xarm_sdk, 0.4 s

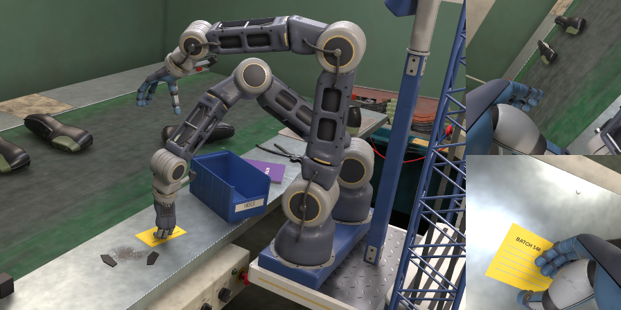R 613 167 28, 59 -39 -71, -58 40 -71, 33, tips 12 15 105, 17 62 105, 3 59 104, -10 64 102. L 603 208 390, 0 0 -100, -100 0 0, 81, tips 13 10 103, 18 -89 104, 3 -89 105, -11 -90 102. Camera -235 1283 854, 46 -80 -39, -84 -53 9
right.set_servo_cartesian([613.1, 167.1, 27.6, -135.0, 0.4, -123.9])
right.set_gripper_position(343)
right.move_thumb(12.4, 15.3, 104.8)
right.move_index(17.4, 62.1, 105.3)
right.move_middle(3.2, 58.7, 104.1)
right.move_ring(-10.5, 63.9, 102.4)
left.set_servo_cartesian([603.4, 208.2, 390.0, 179.9, 0.0, -90.0])
left.set_gripper_position(850)
left.move_thumb(12.6, 10.3, 103.3)
left.move_index(17.8, -89.0, 104.3)
left.move_middle(3.4, -89.5, 105.3)
left.move_ring(-10.6, -90.1, 102.1)

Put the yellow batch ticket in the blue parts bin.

right.set_servo_cartesian([546.9, 151.8, 25.0, -135.0, -0.1, -124.0])
right.set_gripper_position(413)
right.move_thumb(13.1, 15.5, 104.3)
right.move_index(17.6, 63.3, 105.0)
right.move_middle(4.1, 72.1, 106.4)
right.move_ring(-10.5, 63.7, 102.3)
left.set_servo_cartesian([603.5, 208.1, 390.0, 179.9, 0.0, -90.0])
